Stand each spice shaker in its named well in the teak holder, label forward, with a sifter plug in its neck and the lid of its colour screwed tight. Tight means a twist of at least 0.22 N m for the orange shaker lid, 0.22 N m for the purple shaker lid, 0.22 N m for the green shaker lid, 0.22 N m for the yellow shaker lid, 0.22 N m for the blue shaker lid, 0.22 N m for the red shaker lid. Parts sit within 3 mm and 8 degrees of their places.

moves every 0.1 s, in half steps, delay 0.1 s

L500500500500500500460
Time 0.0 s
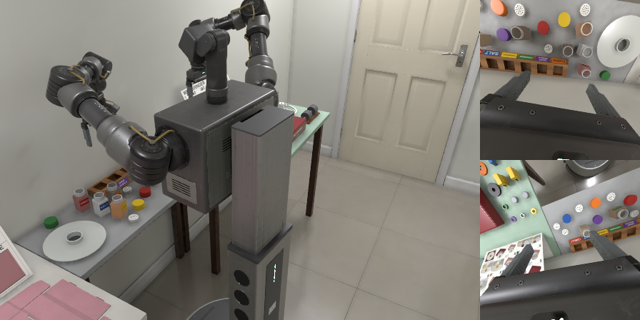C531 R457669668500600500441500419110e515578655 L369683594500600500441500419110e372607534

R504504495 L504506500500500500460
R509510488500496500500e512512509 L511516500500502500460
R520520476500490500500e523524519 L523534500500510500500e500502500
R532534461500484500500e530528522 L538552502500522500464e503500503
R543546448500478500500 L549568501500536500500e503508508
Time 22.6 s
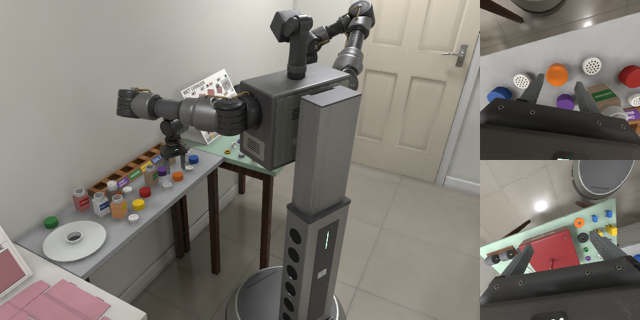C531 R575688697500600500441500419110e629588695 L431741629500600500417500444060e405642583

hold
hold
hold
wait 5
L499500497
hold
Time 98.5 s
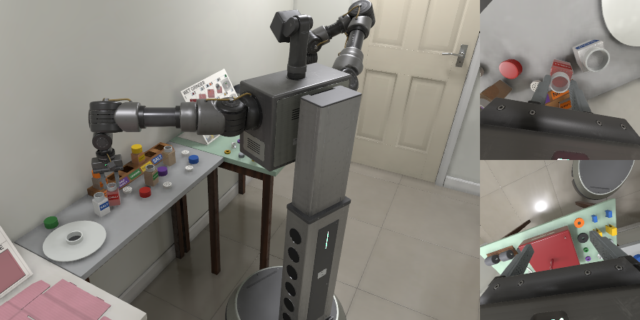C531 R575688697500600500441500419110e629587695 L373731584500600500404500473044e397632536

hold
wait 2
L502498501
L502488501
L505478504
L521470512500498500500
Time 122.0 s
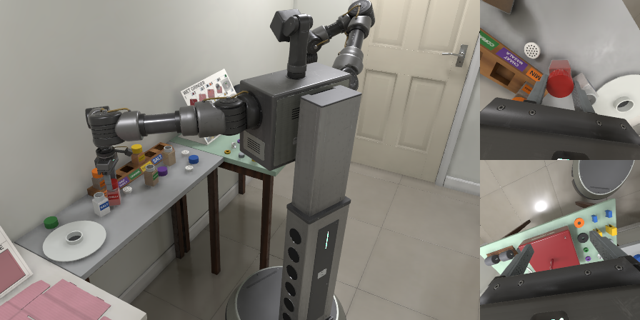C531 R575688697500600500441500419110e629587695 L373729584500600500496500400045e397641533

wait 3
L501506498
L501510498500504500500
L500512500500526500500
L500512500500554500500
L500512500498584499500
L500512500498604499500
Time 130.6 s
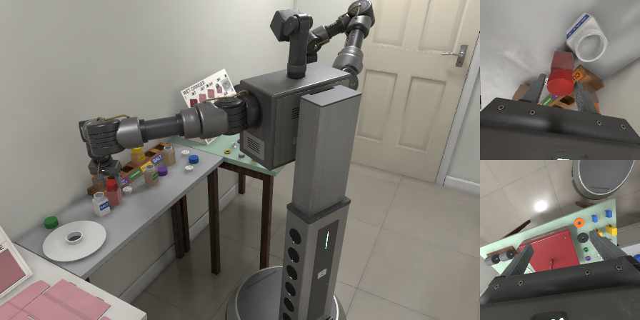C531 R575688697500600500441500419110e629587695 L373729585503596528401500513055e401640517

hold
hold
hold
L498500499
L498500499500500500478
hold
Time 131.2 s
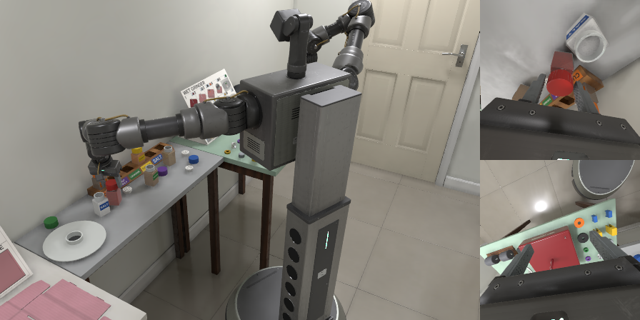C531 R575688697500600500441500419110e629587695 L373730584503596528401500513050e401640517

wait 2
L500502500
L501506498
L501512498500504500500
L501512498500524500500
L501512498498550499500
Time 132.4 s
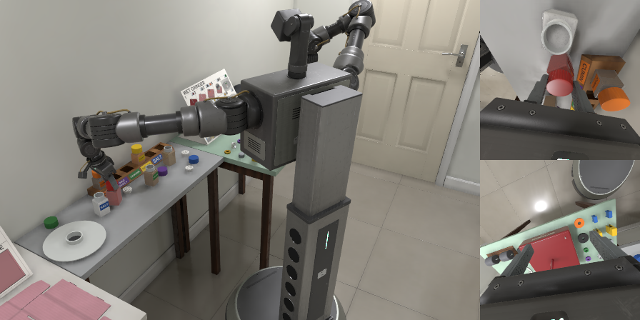C531 R576688697500600500441500419110e629587695 L373730584522596518438500579045e397639534

L499514497499602502500
L499514497499586502500
L499510497499568502500
L500500504500540500500
L503486514
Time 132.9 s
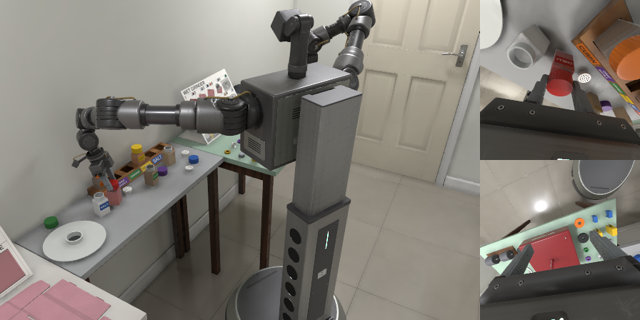C531 R576688697500600500441500419110e629587695 L374730584528596498508500600045e397636551

L510460536500500500500
L519436556500490500500
L523424575499472502500e504452519
L524424582500454500500e504454512
L525426586500440500500e504458506
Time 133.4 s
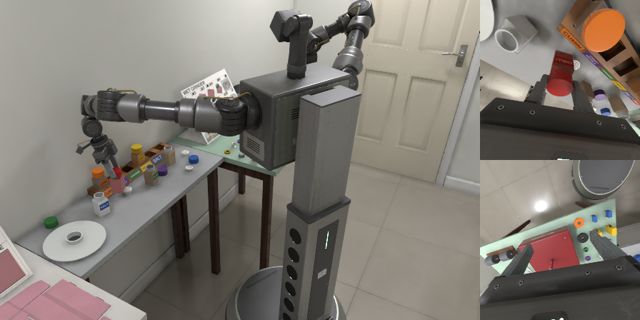C531 R575688697500600500441500419110e629587695 L377717597527596500497500600045e398627554

L524430588501432498500e504466506
L525438593501424498500e504472506
L526446600500418500500e504482512
L528456607500414500500e504492519
L527464609500410500500e504502529
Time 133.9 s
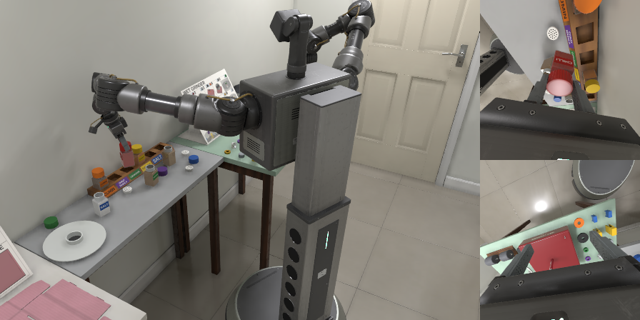C531 R575688697500600500441500419110e629587695 L384701622521596517436500577045e399621557

L527474609500406500500e506504541
L527484609502406501500e510504557
L525492608502406501500
L527496609501406498500
L528498607501408498500
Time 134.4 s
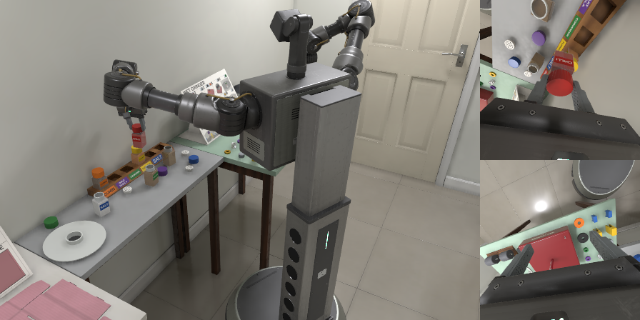C531 R575688697500600500441500419110e629587695 L391696650501596527400500504045e403622575

L528502607500410500500e552490616
L527508604501416503500e567494628
L528514601501422503500e581500629
L526534589500430500500e592516625
L520550578500440500500
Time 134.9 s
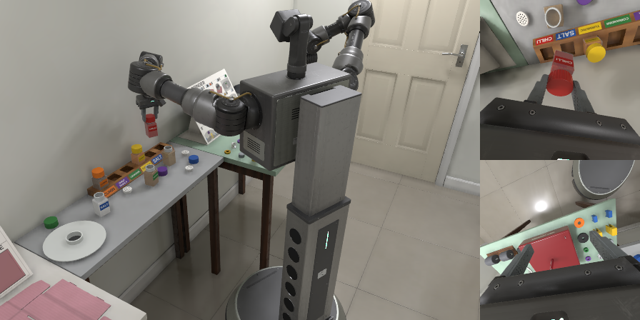C531 R575688697500600500441500419110e629587695 L399698677482596521425500434045e422623607

L514570554499452502500
L509578533501462503500
L503564516502476501500
L499544504
L498520499
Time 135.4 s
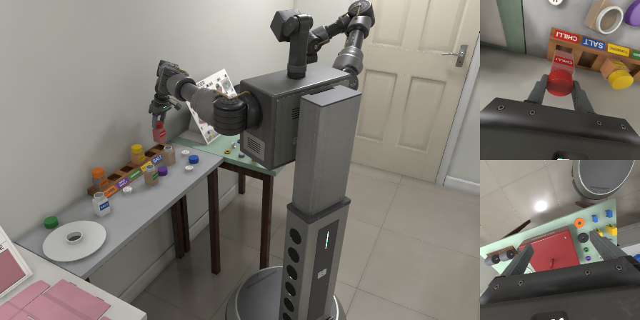C531 R575688697500600500441500419110e629587695 L402715688477596513452500412045e438637622

hold
hold
hold
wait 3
L498510499499496502500
L496522499499494502500
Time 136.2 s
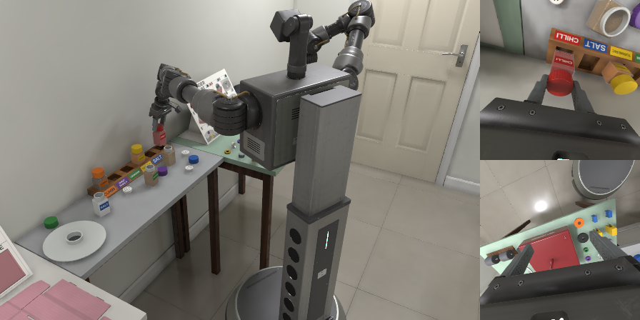C531 R575688697500600500441500419110e629587695 L402717688476596514452500412045e439638623

L498532499
L498532499500498500500
L499532497
L500528500
L500524500
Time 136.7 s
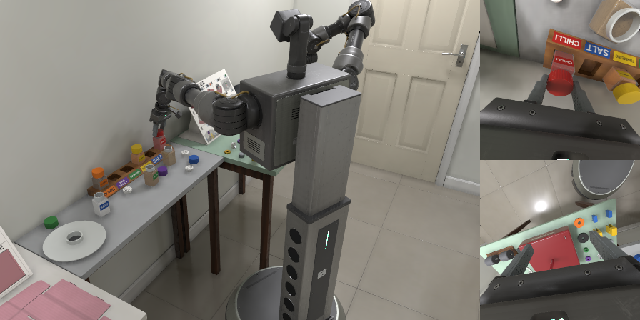C531 R575688697500600500441500419110e629587695 L401725688476596513454500411045e443645625

L500520500
L500510500
hold
hold
hold
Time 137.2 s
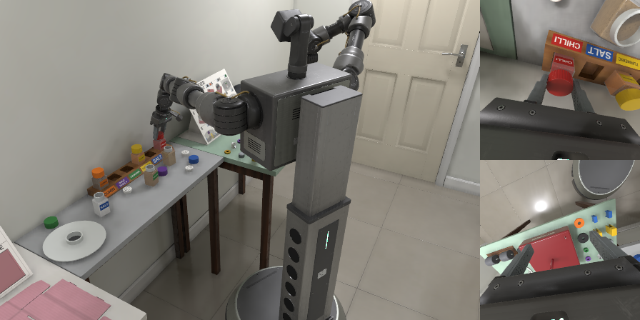C531 R576688697500600500441500419110e629587695 L402727688475596513454500411045e445647626

hold
L500510500500504500500
L500510500500510500500
L500510500501514498500
L498510499499518497500
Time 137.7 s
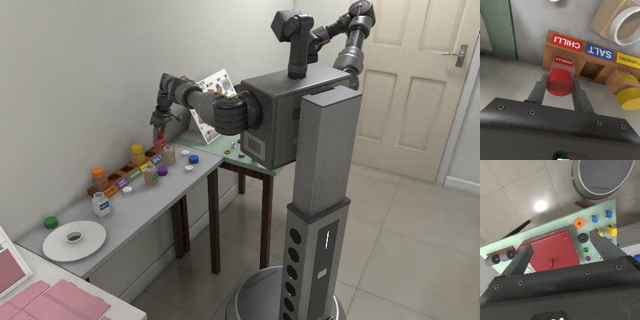C531 R576688697500600500441500419110e629587695 L402727688475596514451500413045e441645624

L500508500498520499500
L500508500500520500500
L500508500501516498500
hold
L497502501500500500500
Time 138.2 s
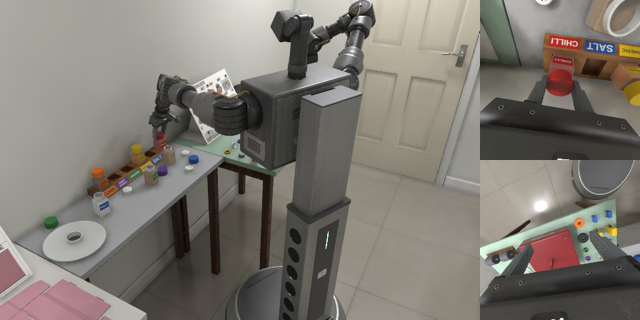C531 R576688697500600500441500419110e629587695 L402727688477596517440500420045e437644621

hold
hold
hold
hold
L498502499500500500515
hold
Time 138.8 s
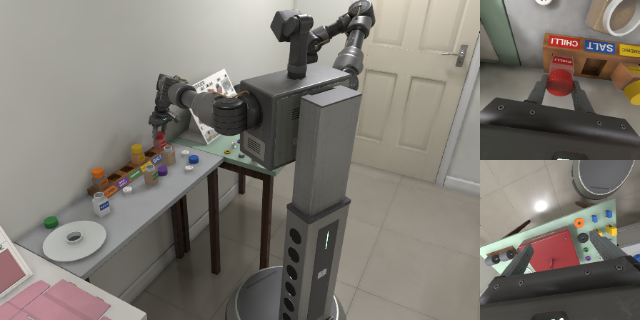C531 R575688697500600500441500419110e629587695 L402727688478596517440500420045e437644621

hold
hold
hold
L502490501
L502478501
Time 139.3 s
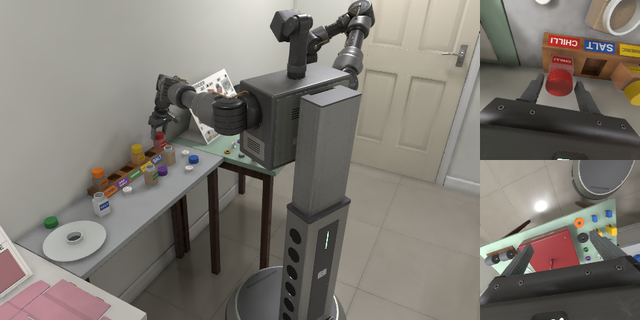C531 R575688697500600500441500419110e629587695 L402727688478596517441500420060e437644621

L507462498499502497500
L516452497498504495500
L530458494494504493500
L546478492493504491500
L561508491491506490500
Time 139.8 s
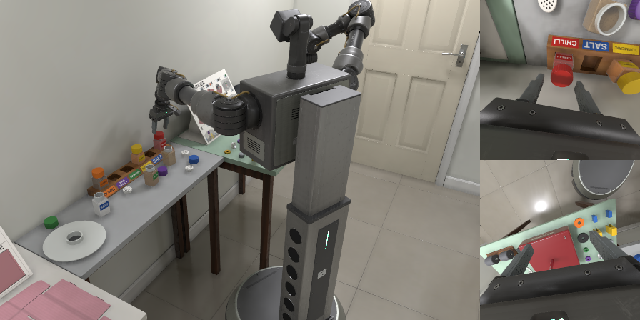C531 R575688697500600500441500419110e629587695 L406718687481597515439500421060e435637620

L570536490490508488500
L575558488487510484500
L573570487486510482500
L571574486487510484500
L564572488490508488500
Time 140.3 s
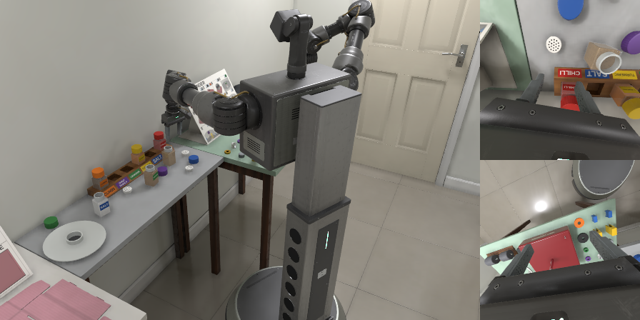C531 R575688697500600500441500419110e629587695 L424730684495600505433500426060e443646625

L548558492492506493500
L527540495495502496500
L513520499
hold
L501502498
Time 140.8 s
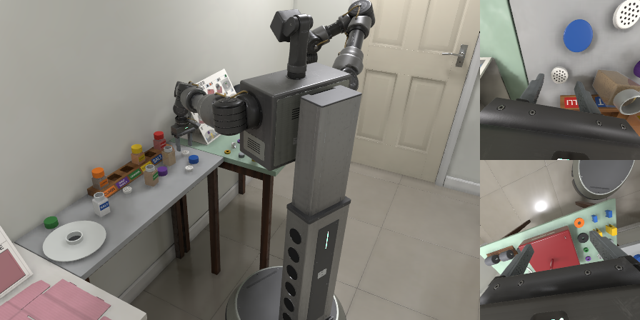C531 R575688697500600500441500419110e629587695 L433741683500600500430500428060e450652627

hold
hold
hold
hold
L500512500e502502501
L502526501e514514503
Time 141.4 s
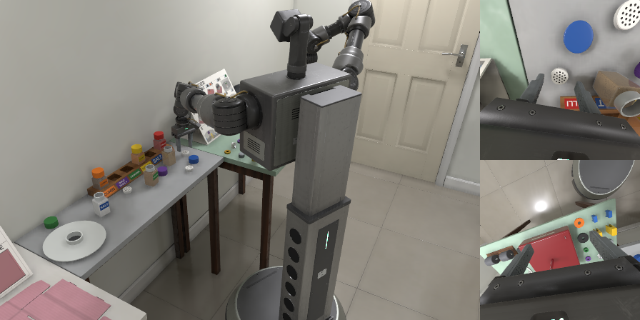C531 R575688697500600500441500419110e629587695 L433742683500600500430500428060e449652627

L503534499e523526507
L502528501
L500516500
hold
hold
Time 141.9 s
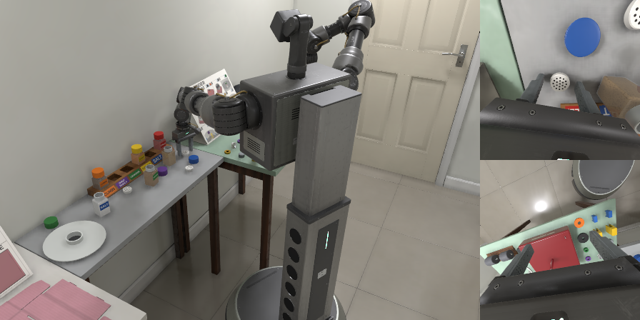C531 R575688697500600500441500419110e629587695 L434748682500600500430500428060e454657628

L500500500500500500462
hold
hold
hold
hold
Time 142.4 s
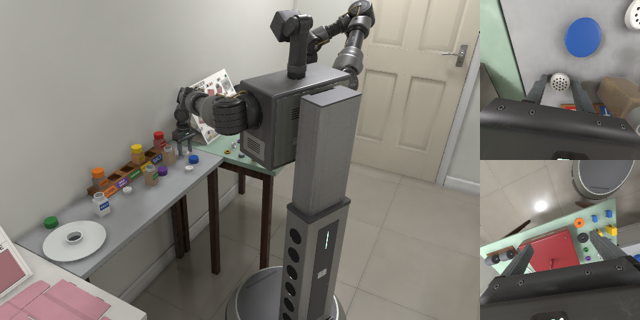C531 R575688697500600500441500419110e629587695 L434748683500600500430500428036e454657628

hold
hold
hold
L500484500
L500464500501502498500
L498434499501506498500
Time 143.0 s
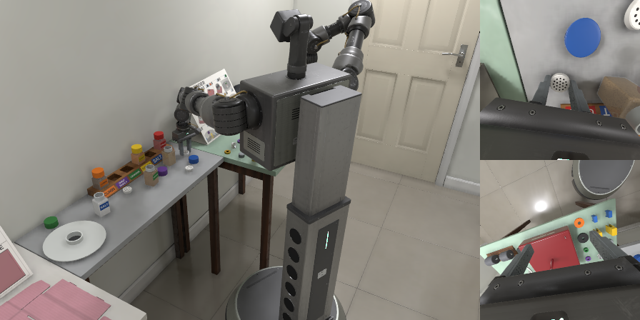C531 R575688697500600500441500419110e629587695 L434746683499600500430500428035e451654628

L497412497500510500500
L493408491500512500500
L486424480500514500500e443434474
L470450456498514499500e433436457
L452468435498516499500e420448440
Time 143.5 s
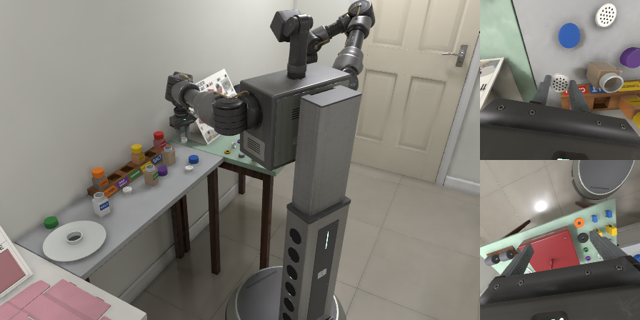C531 R575688697500600500441500419110e629587695 L431726680499600501423500436035e436637620

L440478422499514497500e416466428
L438478421501514498500e422472423
L453488437
L471496463500504500500
L489504485
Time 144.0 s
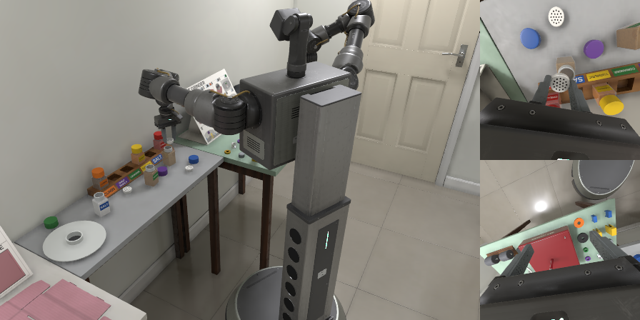C531 R575688696500600500441500419110e629587696 L418721663500600501417501444035e419632605

L497502497
hold
hold
hold
hold
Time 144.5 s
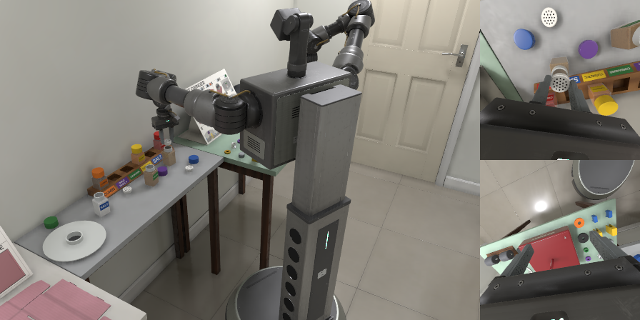C531 R575688697500600500441500419110e629587696 L417722662500600500417500445035e418632604

hold
L502508501
L503518499
L501524498
L500524500
